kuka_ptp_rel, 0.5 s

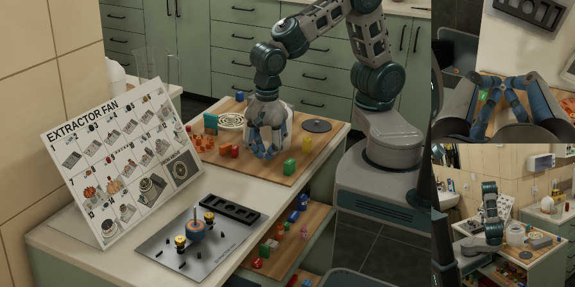R joints 54 -110 15 110 0 56 87, 355 164 103, 0 0 -100, 86 -51 0, 14, tips 0 -17 156, 16 0 155, 0 16 155, -16 0 155. Torso joints 522. Base. Camera -175 1287 797, 46 -75 -47, -86 -51 -1

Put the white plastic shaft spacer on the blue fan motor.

PTP_REL {A1 -5.04, A2 2.12, A3 3.02, A4 -5.37, A5 0.38, A6 1.97, A7 2.58}
GRIP(14.1)
